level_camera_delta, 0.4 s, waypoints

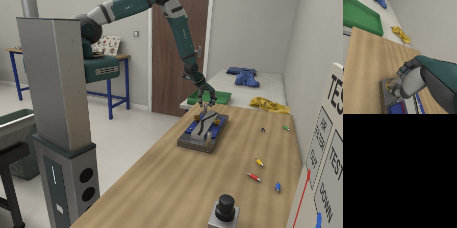R 202 411 1218, 0 100 0, 92 0 39, 38, tips 15 20 124, 21 73 125, 4 73 125. Base. Camera 490, 1 36 93, 100 -4 0

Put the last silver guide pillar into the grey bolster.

R501485500t500500500i500501500m500500500
